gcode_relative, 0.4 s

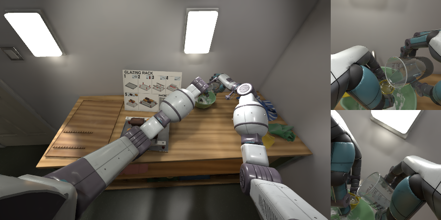R 918 -208 174, 53 31 -79, 69 39 62, 56, tips 22 18 153, 34 94 155, 9 94 154. L 871 -150 134, 26 -53 -81, -89 -46 1, 16, tips 22 -31 153, 23 -82 155, 9 -55 84. Base. Camera 110 13 726, 67 12 -73, 17 -99 0

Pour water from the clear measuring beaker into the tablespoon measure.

T1 G91 G1 X0.0 Y0.0 Z0.0 A0.0 B0.0 C0.0 S41.1
T2 G91 G1 X0.0 Y0.0 Z0.0 A0.0 B0.0 C0.0 S1.6
